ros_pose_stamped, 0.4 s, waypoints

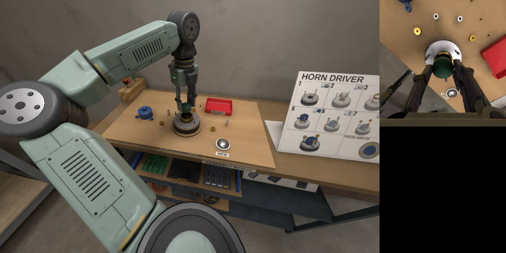R 667 25 140, 0 -1 -100, 65 -76 0, 47. Base. Camera 238 1 436, 71 1 -70, 2 -100 0
pose: {position: {x: 0.6668, y: 0.0249, z: 0.1395}, orientation: {x: 0.939, y: 0.344, z: 0.000, w: 0.003}}
gripper: {position: 0.0465}
base: {forward: 0.0000, left: 0.0000, turn_left: 0.000}

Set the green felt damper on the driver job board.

pose: {position: {x: 0.6239, y: 0.0889, z: 0.1518}, orientation: {x: 0.939, y: 0.344, z: -0.001, w: 0.002}}
gripper: {position: 0.0409}
base: {forward: 0.0000, left: -0.0001, turn_left: 0.000}
